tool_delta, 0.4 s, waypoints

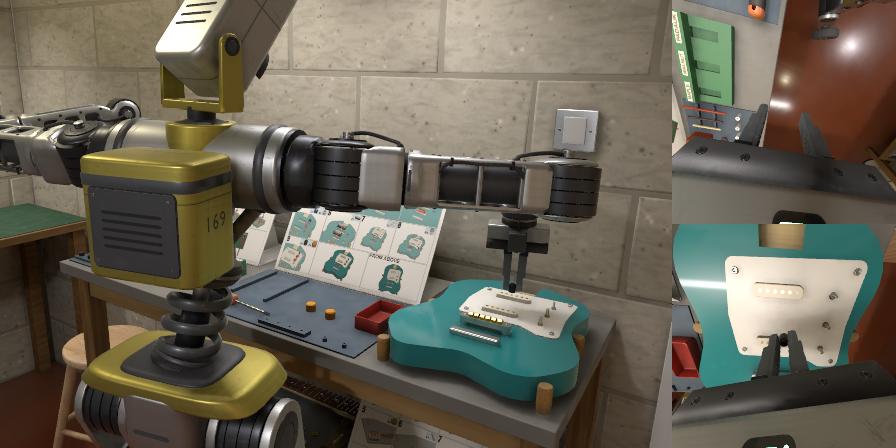R 350 396 1052, 0 100 0, 95 0 -31, 13. L -449 301 1234, 0 100 0, -58 0 -81, 44. Base. Camera 503, 0 26 97, 100 -1 0

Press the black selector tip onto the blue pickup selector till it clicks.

R514576509499500500487 L500500500500500500500 B500500500
